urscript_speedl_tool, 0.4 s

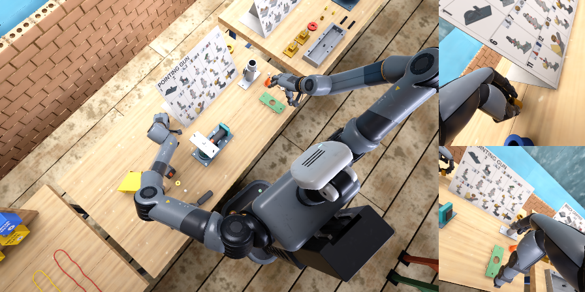R 266 1046 556, 0 100 0, -64 0 77, 96, tips 17 -13 122, 29 106 123, 6 107 125, -18 107 121. L -259 1243 483, 0 100 0, 18 0 -98, 14, tips 17 -30 123, 25 -61 124, 6 -61 125, -13 -42 58. Base. Camera 1302, 0 96 29, 100 0 0

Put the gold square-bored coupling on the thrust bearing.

speedl(in_tool([0.000, 0.000, 0.000, 0.00, 0.00, 0.00]), a=5) # right
rq_move(0) # right
set_thumb([0.000, 0.000, 0.000]) # right
set_index([0.000, 0.000, 0.000]) # right
set_middle([0.000, 0.000, 0.000]) # right
set_ring([0.000, 0.000, 0.000]) # right
speedl(in_tool([0.021, 0.029, -0.203, -0.01, -0.01, -0.28]), a=5) # left
rq_move(255) # left
set_thumb([0.003, -0.013, -0.003]) # left
set_index([-0.002, 0.005, -0.001]) # left
set_middle([0.000, 0.005, -0.002]) # left
set_ring([0.000, -0.003, 0.000]) # left
set_base([0.000, 0.000, 0.000])
